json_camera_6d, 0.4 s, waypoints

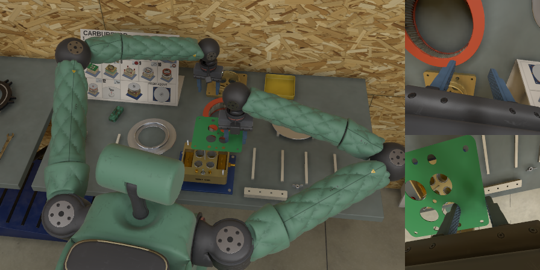R 113 15 1665, 4 65 76, 99 6 -10, 48. L 25 -184 1995, 2 66 75, -97 -16 17, 62. Base. Camera 1512, -2 -65 -76
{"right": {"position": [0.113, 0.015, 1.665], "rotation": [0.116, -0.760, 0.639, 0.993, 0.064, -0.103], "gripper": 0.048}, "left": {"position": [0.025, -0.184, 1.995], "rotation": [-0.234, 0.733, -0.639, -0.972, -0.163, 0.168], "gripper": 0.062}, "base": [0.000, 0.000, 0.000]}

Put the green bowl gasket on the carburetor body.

{"right": {"position": [0.051, 0.028, 1.672], "rotation": [0.116, -0.758, 0.642, 0.993, 0.070, -0.096], "gripper": 0.038}, "left": {"position": [0.044, -0.249, 2.112], "rotation": [-0.123, 0.753, -0.646, -0.992, -0.081, 0.094], "gripper": 0.063}, "base": [0.000, 0.000, 0.000]}
